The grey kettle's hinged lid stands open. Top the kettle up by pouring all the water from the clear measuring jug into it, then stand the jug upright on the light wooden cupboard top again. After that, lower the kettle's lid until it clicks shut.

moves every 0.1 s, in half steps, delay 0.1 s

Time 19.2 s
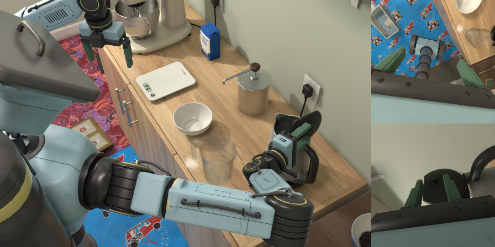C548 R569742451574503567506599489042e532694356 L430696489500600501595500469110e361672488

R505500506
R512500514
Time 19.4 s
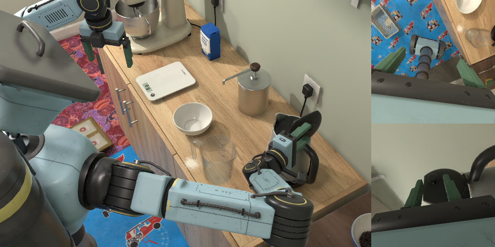C548 R569742452574503567506599489042e533695356 L430696489500600501595500469110e361672488

R519500518500502500500
R522500521
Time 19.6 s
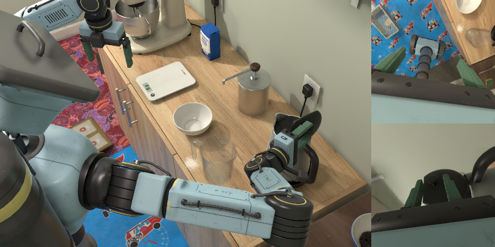C548 R571742454574503567506599489042e533696357 L430696489500600501595500469110e361672488

R519500518
R513500512499500502476
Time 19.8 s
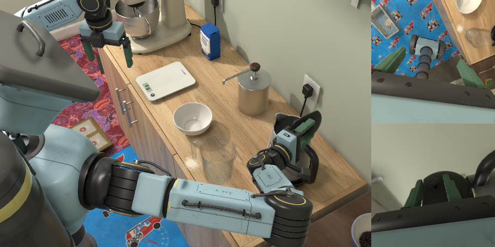C548 R573742456574503567506599489042e533698358 L430696489500600501595500469110e361672488

hold
R499500502500500500500
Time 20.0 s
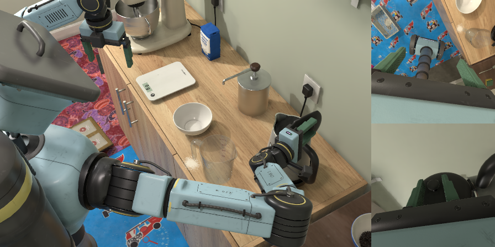C548 R574742457574504567505599488024e533698358 L430696489500600501595500469110e361672488

hold
R499500502498500499500
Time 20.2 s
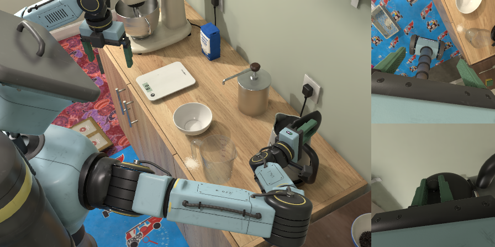C548 R574742457575504566506599488023e533698358 L430696489500600501595500469110e361672488

R497500505493500495492
R494500508487500493500
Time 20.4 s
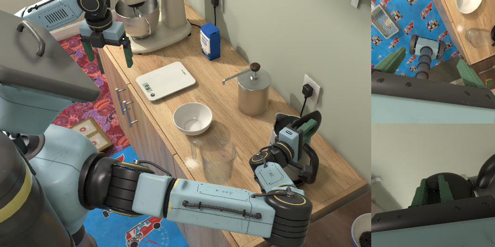C548 R574742457575504566507599486023e533698359 L430696489500600501595500469110e361672488

R491500516477500488500
R488500521468500482500
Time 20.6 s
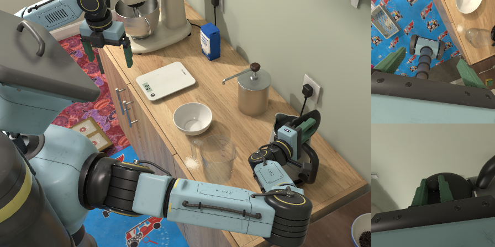C548 R573741459575507566511597478023e533698359 L430696489500600501595500469110e361672488

R487502525464500482500
R487504525462500480500
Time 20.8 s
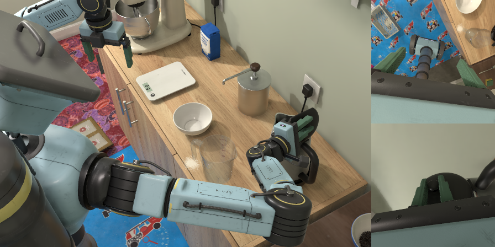C548 R572742462576511564518592464023e533700361 L430696489500600501595500469110e361672488

R487506525462498480500
R487508525462498480500e503510524
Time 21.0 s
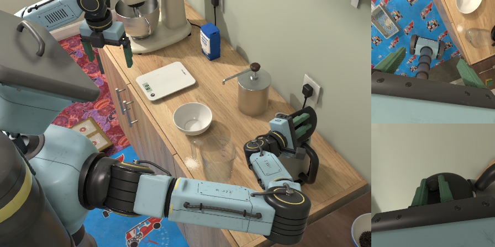C548 R570743464577514563524584451023e533702363 L430696489500600501595500469110e361672488

R487510522462500480500
R487512522464500482500
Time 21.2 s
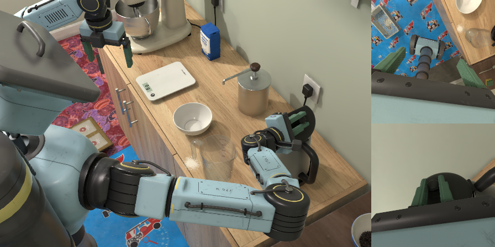C548 R569744467578518560530574440023e533703366 L430696489500600501595500469110e362672488

R488514521464498482500
R489516519464498482500
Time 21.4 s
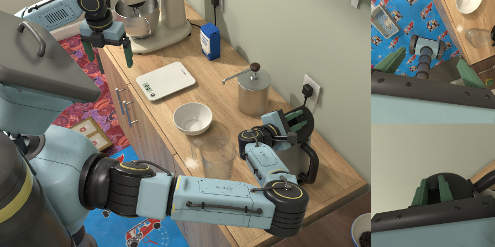C548 R568746469579520558535563430023e533705369 L430696489500600501595500469110e362672488

R489518519462498480500
R490520517462498480500
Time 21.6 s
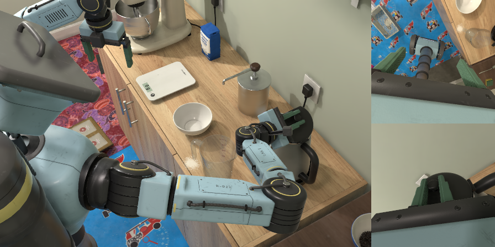C548 R567748472581523555539549422023e533707372 L430696489500600501595500469110e362672488

R491522516464500482500
R492522514464500482500
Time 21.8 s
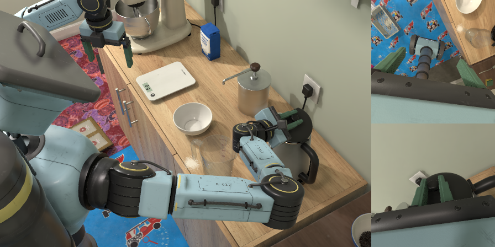C548 R566750473582524551542535416023e533709376 L430696489500600501595500469110e362672488

R492524514464500482500
R493524513466498483500
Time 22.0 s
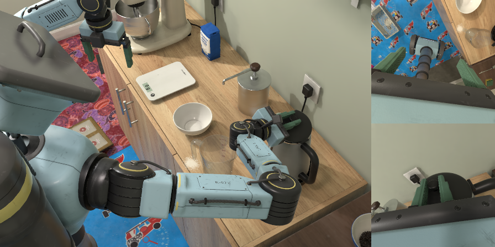C548 R565753475584525548544519412023e532711380 L430696489500600501595500469110e362672488

R496520509472498485500
R497516508477500488500
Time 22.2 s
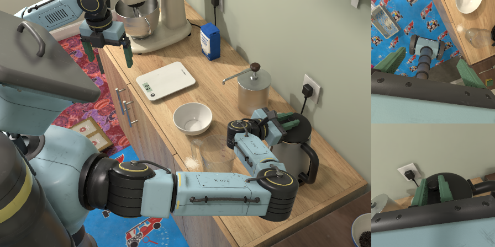C548 R565755476586526545545506411023e531713383 L430696489500600501595500469110e362672488

R497510505484500491500
R498506503491500496519
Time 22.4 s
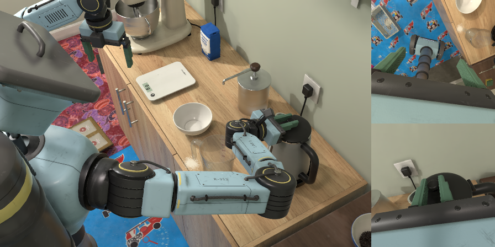C548 R564757476587525543545499411023e531714384 L430696489500600501595500469110e362672488

hold
hold
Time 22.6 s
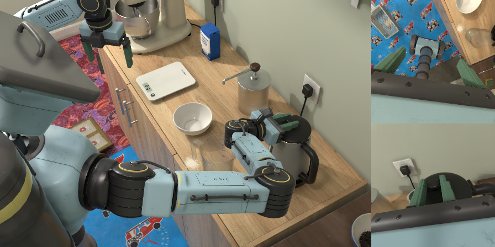C548 R564757476587526543545496411042e531714385 L430696489500600501595500469110e362672488

hold
R498498499500500500518
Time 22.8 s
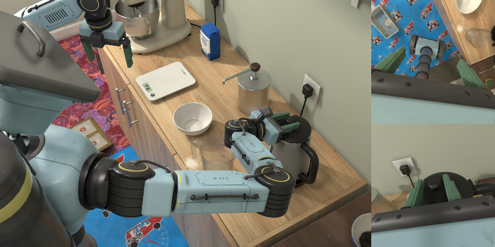C548 R564757476587526543545496411042e531714385 L430696489500600501595500469110e362672488

R491486496
R480472490
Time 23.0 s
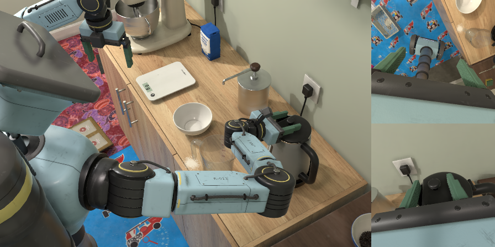C548 R563756476587526542545496411060e531713384 L430696489500600501595500469110e362672488

R464454482
R447442474
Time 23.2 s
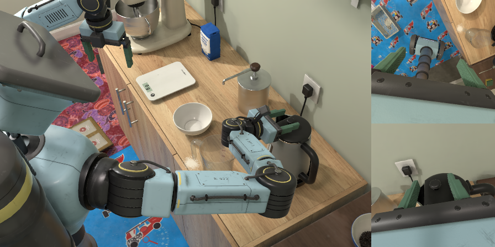C548 R560751474587526543545496411060e532712382 L430696489500600500595500469110e362672488

R439438471
R439442471
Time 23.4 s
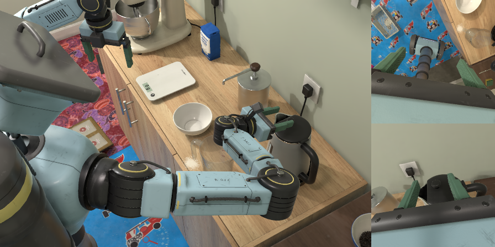C548 R553745471587526543545496411060e532709380 L430696489500600501595500469110e362672488

R455456477
R472474485
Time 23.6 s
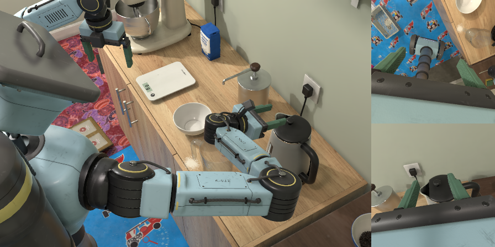C548 R547740469587526543545496411060e533708379 L430696489500600500595500469110e362672488

R486488492
R497496498
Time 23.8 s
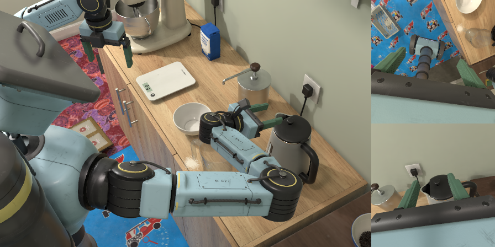C548 R546738468587526543545496411060e533708379 L430696489500600501595500469110e362672488

hold
hold
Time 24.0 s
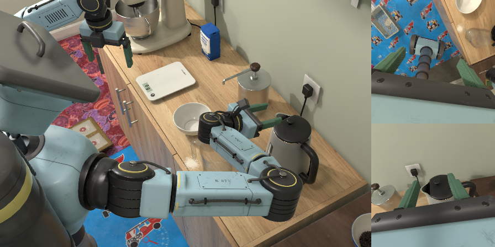C548 R546738468587526543545496411060e533708379 L430696489500600501595500469110e362672488

hold
hold
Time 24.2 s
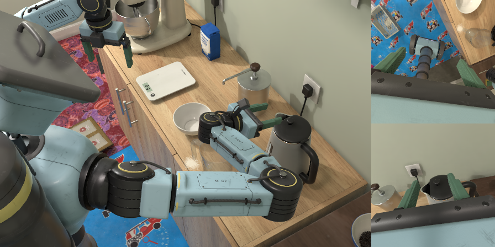C548 R546738468587526542545496411060e533708379 L430696489500600501595500469110e362672488

hold
hold
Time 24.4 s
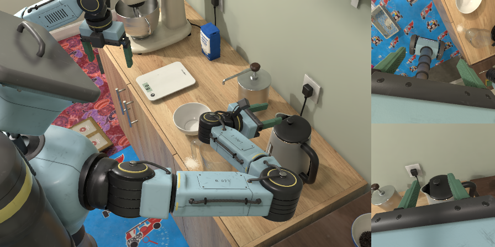C548 R546738468587526542545496411060e533708379 L430696489500600501595500469110e362672488

hold
hold
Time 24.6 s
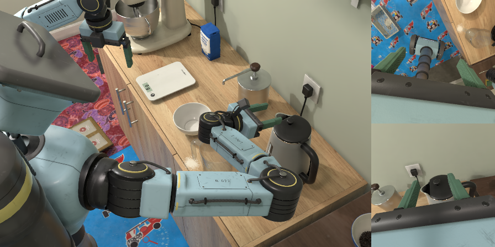C548 R546738468587526542545496411060e533708379 L430696489500600501595500469110e362672488

hold
hold
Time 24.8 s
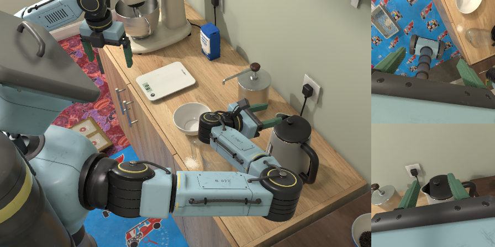C548 R546738468587526542545496411060e533708379 L430696489500600501595500469110e362672488

hold
hold
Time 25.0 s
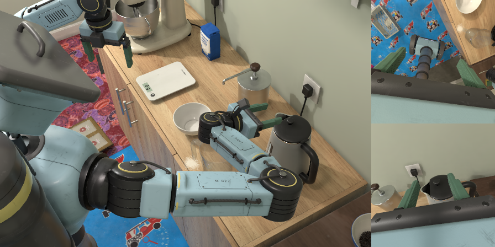C548 R546738468587526542545496411060e533708379 L430696489500600501595500469110e362672488

hold
hold
